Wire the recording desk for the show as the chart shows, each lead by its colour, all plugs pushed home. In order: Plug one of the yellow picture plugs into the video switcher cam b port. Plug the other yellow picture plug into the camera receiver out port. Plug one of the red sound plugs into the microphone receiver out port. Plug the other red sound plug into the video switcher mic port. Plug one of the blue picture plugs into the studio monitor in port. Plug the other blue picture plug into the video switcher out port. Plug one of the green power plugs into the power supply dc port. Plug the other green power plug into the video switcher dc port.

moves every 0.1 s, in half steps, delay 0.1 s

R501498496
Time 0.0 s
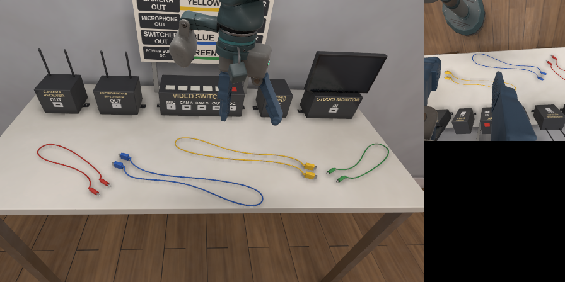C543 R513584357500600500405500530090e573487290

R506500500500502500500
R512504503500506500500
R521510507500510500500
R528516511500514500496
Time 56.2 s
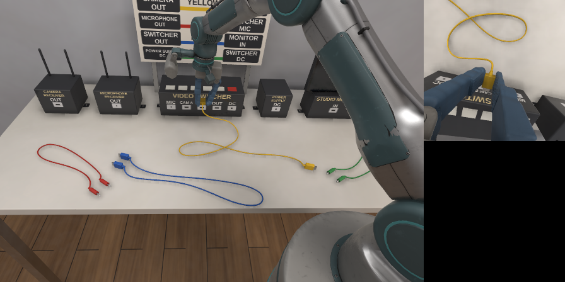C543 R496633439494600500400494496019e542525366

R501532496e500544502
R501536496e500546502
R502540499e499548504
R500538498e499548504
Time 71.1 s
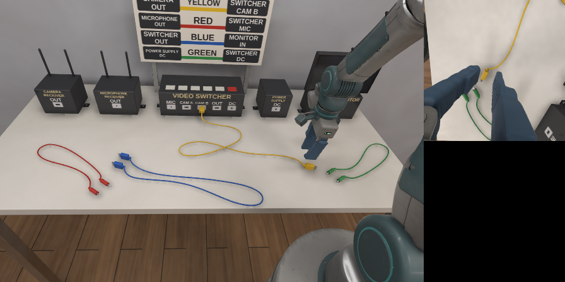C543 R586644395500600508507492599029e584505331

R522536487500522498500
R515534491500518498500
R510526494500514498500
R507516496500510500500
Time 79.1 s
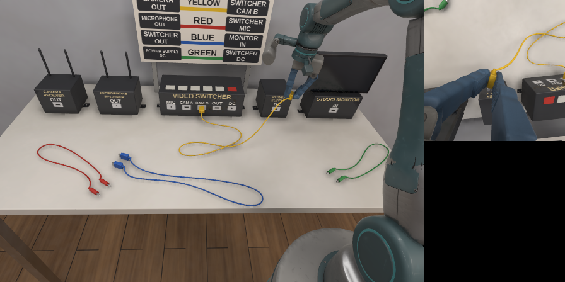C543 R573620436496600502406495534011e581514349

R485490546500468500500
R486492548500470500500
R485492554502470500500
R485494560502472500500
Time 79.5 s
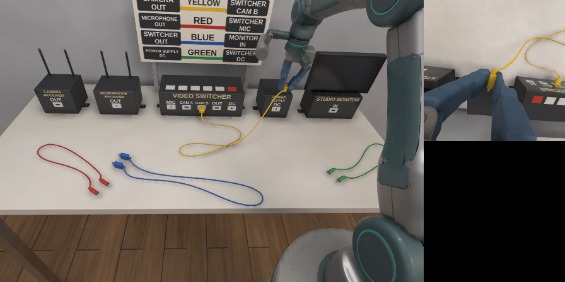C543 R569618447496600500400496509011e579520356

R482498566502480500500
R482506566500490500500
R483524551
R487542534
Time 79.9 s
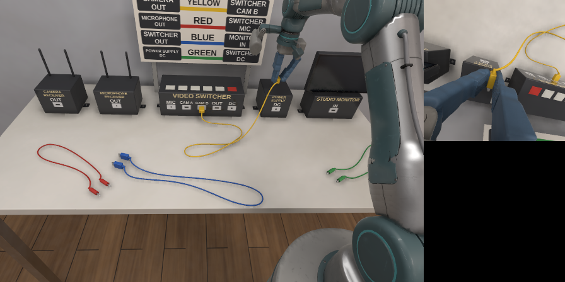C543 R565619461496600499400496496011e577532368

R494546515
R500542502
R501534496
R501524496
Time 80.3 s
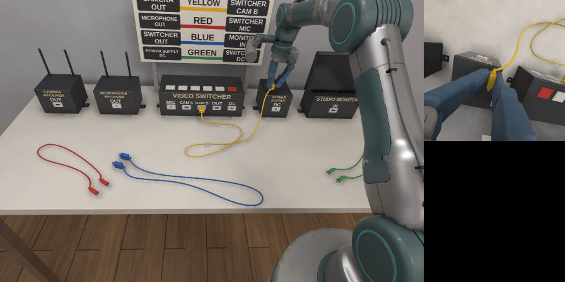C543 R564629464496600499400496496011e576539373

hold
hold
R502496499
hold
hold
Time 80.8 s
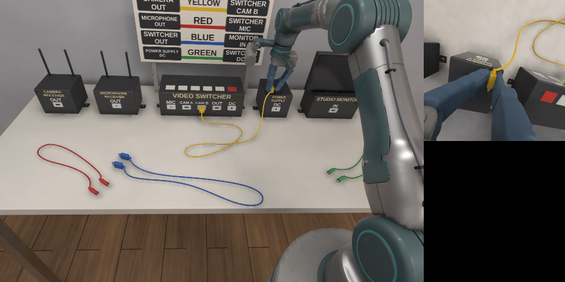C543 R564632465496600500400496496011e576539374

R501498496
hold
R500498498
R502498499
hold
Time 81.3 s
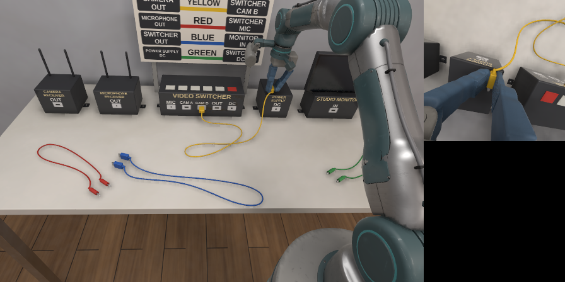C543 R564632464496600500400496496011e576539374

hold
R500498498
hold
R501500496
hold
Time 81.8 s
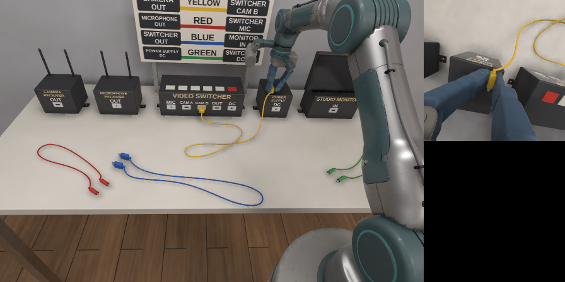C543 R564632465496600500400496496011e576540374

hold
R502498499
hold
hold
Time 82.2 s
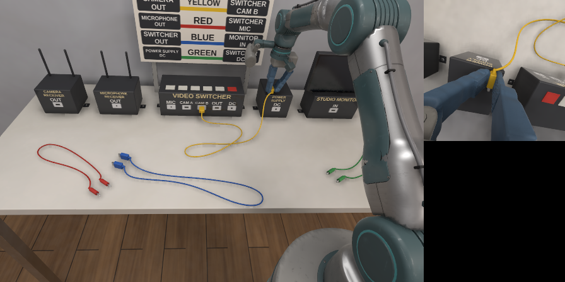C543 R564633465496600500400496496011e576540374

R500498498
hold
hold
R501498496
R501500496
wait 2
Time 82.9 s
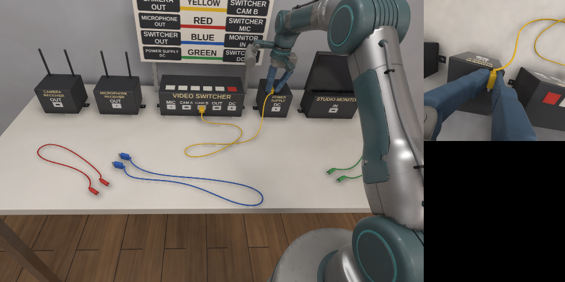C543 R564633465496600500400496496011e576540374

R500500498
hold
R500496498
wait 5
R503496495
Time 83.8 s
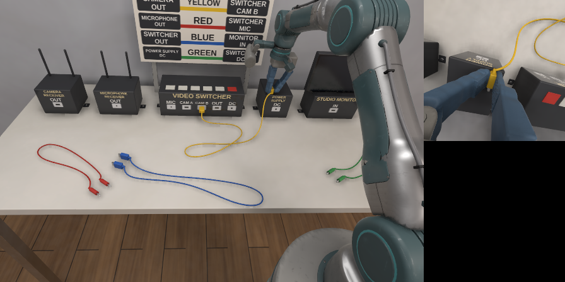C543 R564633465496600500400496496011e576540374

R504496493
R504496493
R503496495500500498514
R503496497500500498504
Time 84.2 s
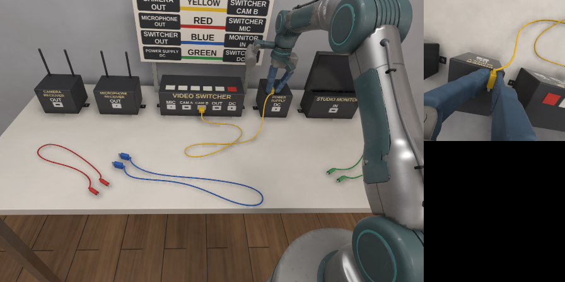C543 R564633464496600500400496496011e576539374

hold
hold
hold
hold
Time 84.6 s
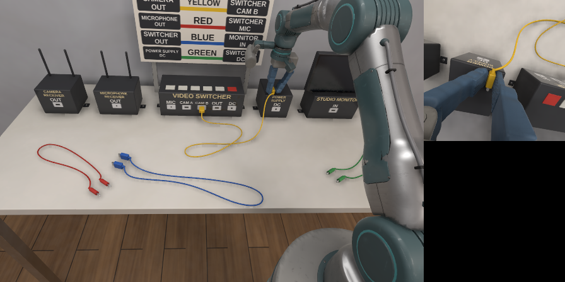C543 R564633464497600500400497496015e576539374

R499496498500500500505
R497496497
R495496497500500500509
R493496496
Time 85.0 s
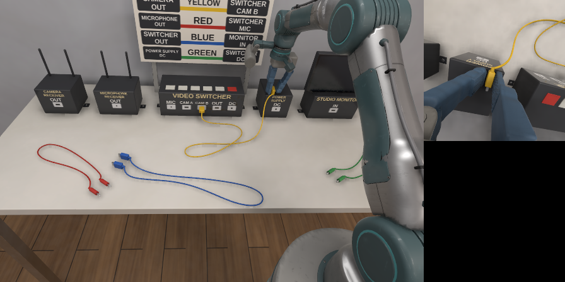C543 R564633464497600500400497496018e575539374

R493496496501500502504
R493496496
R493496496500500500504
R490498498
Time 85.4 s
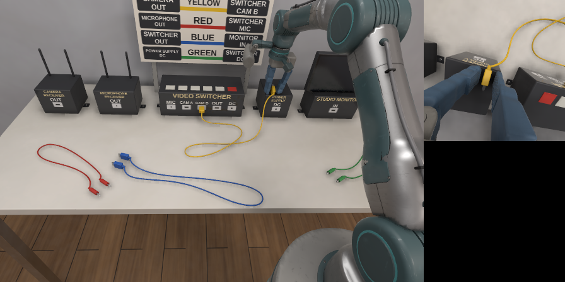C543 R562633464496600500400496496031e575539373

R490498498
R493496496
R495496497
R495496497
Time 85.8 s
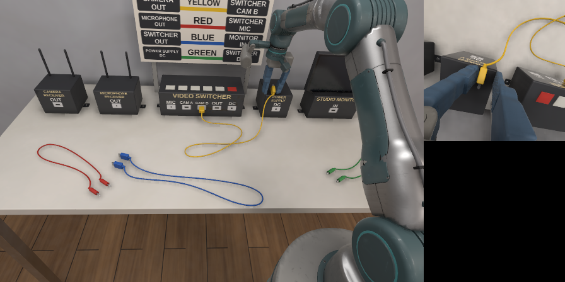C543 R560633464496600500400496496032e574539373

R495498497
R497498497
R499500498
R499500498
